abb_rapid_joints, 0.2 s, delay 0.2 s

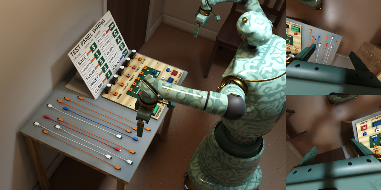R joints 115 56 -84 119 143 -123 107, 464 -242 215, 0 0 -100, 0 100 0, 110. L joints 37 132 -27 92 164 -109 31, 339 584 345, 0 0 -100, -21 98 0, 110. Torso joints 184. Base. Camera 11 1310 1433, 29 -59 -76, -85 -53 9
T_ROB_R: MoveAbsJ [114.8,56.0,-84.3,119.0,143.1,-122.7,106.5], vmax, fine, tool0;
T_ROB_R: g_MoveTo 110.0;
T_ROB_L: MoveAbsJ [37.4,132.3,-26.9,91.7,163.8,-109.1,30.7], vmax, fine, tool0;
T_ROB_L: g_MoveTo 110.0;
Set_torso [183.9];
Set_base [0.0,0.0,0.0];

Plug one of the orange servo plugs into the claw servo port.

T_ROB_R: MoveAbsJ [114.9,55.8,-84.4,118.9,143.2,-122.7,106.6], vmax, fine, tool0;
T_ROB_L: MoveAbsJ [37.2,132.1,-26.8,91.5,163.8,-109.1,30.6], vmax, fine, tool0;
Set_base [40.7,44.1,5.4];
